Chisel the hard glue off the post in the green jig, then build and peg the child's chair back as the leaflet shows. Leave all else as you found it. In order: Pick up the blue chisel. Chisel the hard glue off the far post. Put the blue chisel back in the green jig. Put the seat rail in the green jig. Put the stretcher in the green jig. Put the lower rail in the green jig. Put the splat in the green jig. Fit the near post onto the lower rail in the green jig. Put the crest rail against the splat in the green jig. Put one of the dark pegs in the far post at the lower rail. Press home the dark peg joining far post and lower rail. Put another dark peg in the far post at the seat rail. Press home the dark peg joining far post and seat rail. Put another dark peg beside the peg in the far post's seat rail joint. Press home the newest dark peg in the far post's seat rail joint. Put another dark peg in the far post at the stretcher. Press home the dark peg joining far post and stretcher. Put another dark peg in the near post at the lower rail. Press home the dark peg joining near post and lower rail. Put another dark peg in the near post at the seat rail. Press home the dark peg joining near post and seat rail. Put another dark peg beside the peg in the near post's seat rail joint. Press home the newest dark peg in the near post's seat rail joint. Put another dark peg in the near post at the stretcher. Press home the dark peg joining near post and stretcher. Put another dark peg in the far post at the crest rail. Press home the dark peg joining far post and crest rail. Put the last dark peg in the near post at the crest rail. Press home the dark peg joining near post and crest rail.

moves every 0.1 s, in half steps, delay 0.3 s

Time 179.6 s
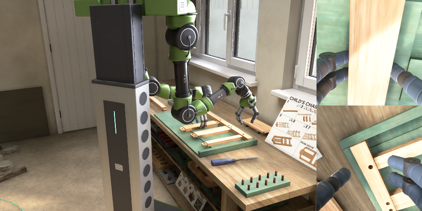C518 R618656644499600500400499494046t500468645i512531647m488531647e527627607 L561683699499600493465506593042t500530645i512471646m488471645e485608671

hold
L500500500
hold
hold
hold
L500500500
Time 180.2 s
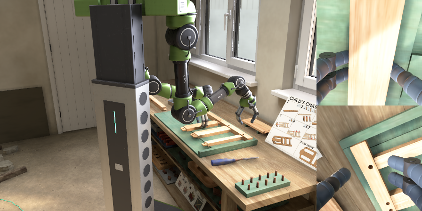C518 R618656644499600500400499494046t500468645i512531647m488531647e527627607 L562683700499600493465506593042t500530645i512471646m488471645e486607672

L502500501
L506500502
L508500503
L511500505499500497500
L511500505
L513500506
L510500507
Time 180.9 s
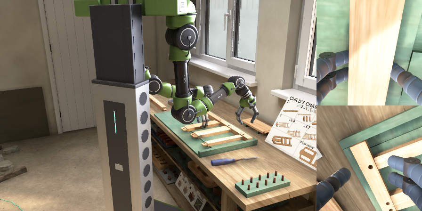C518 R618656644499600500400499494046t500468645i512531647m488531647e527627607 L563683700499600493465506593042t500530645i512471646m488471645e488606672

L508500505
L506500502
L504500501
hold
hold
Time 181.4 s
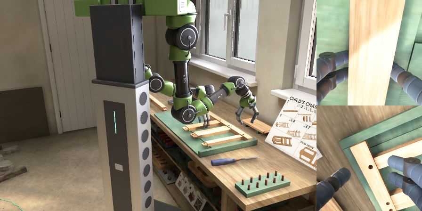C518 R618656644499600500400499494046t500468645i512531647m488531647e527627607 L566683701500600493464506593042t500530645i512471646m488471645e490604673

hold
L502500501t500483496i500515496m500514496
L500498500t500499500i500501500m500501500
Lt500502500i500499500m500499500
Lt500503500i500498500m500498500
L498488499t500503500i500497500m500497500
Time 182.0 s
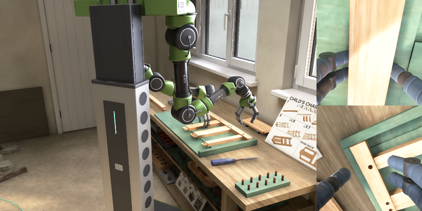C518 R618656644499600500400499494046t500468645i512531647m488531647e527627607 L566683701500600493464506593043t500530645i512471646m488470646e491603673

L497474501t500507500i500492500m500493500
L496458499t500508500
L493448500m500495501
L483446503500498500500t500502500
L472450510502498501500
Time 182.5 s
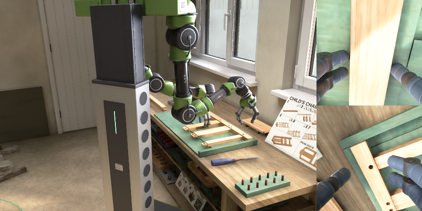C518 R619656644499600500400499494046t500468645i512531647m488531647e527627607 L567681701500600493465507593055t500537645i512465647m488465646e490604673

L455460518503496499500
L440470525
L429476528504496501500
L425478527503496502500
L423480526503496502500
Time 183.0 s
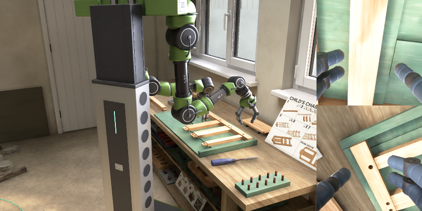C518 R618656644499600500400499494046t500468645i512531647m488531647e527627607 L562671704501600494463506593062t500541645i512461647m488461647e484608673

L424480525503496502500
L426480526504496501500
L426480526504494501500
L426480526
L426480526503496499500
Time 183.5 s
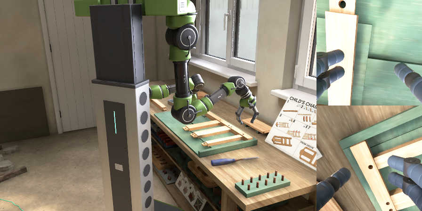C518 R618656644499600500400499494046t500468645i512531647m488531647e527627607 L546667709500600497461503592062t500540645i512461647m488461647e471616672

L430480523503496502500
L435480522503496502500
L447484518
L458488513502498501500
L473494509
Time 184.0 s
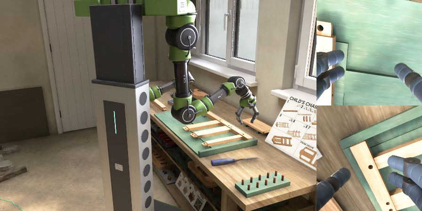C518 R618656644499600500400499494046t500468645i512531647m488531647e527627607 L531663715500600499458501591062t500540645i512461647m488461647e459621671

hold
L494498501
hold
hold
R501500506t500492500i500508500m500508500 L486498507501494498500t500495500i500505500m500505500
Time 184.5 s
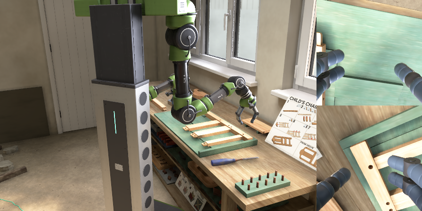C518 R618656644499600500400499494046t500468645i512531647m488531647e527627607 L525661717500600500457500590062t500540645i512461647m488461647e454623671

R504500512500498500500t500483500i500517500m500517500 L469498518501490498500
R510502521500496500500t500476500i500524500m500524500 L448500533500484500500t500495500i500505500m500505500
R515504529500494500500t500475500i500525500m500526500 L434502543500480500500t500499500i500501500m500501500
R518506535500494500500i500518499 L420502553500474500500t500490499i500507499m500507499
R519508541500492500500 L411500559500472500500t500498500i500502500m500502500
R520510542500492500500m500503499 L405498565500470500500t500491499i500508499m500508499
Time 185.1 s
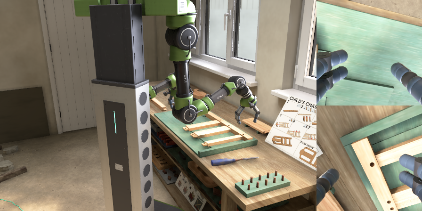C518 R620657646499600500400499493083t500449646i512549648m488549647e528627608 L520661721500600500451500587053t500536645i512466647m488466647e452624671

R523512541501492498500 L401498567500470500500t500502500i500499500m500499500
R523512541501494498500 L402496565502470501500
R520512542501494498500 L405494562502470501500t500504501
R520510542500492500500 L406494560502470501500
R523510541500492500500 L408496560502470501500
